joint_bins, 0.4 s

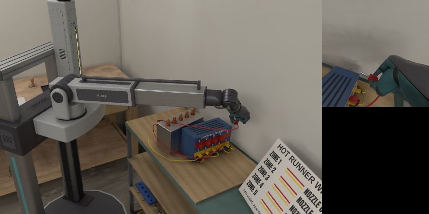R joints -10 94 293 37 -75 -35, 827 266 1077, -24 23 -94, 68 73 0, 0, tips 17 40 121, 16 63 122, 7 32 70, -8 29 64, -17 31 57. Torso joints 704. Base. Camera 1029 -1101 1884, -35 80 -48, 91 41 1

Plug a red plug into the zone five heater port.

128 126 130 129 128 126 0 128 128 128 128 128 128 128 128 128 128 128 128 128 128 128 128 128 128 128
